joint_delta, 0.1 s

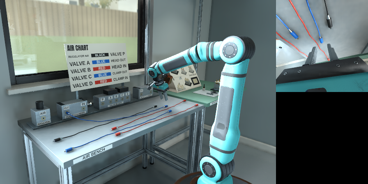R joints 11 -8 119 -25 70 98, 534 -180 72, -7 -40 -92, 99 -17 0, 36. Camera -278 1014 483, 64 -73 -25, -75 -66 1

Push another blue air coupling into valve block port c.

R510503508495489502500
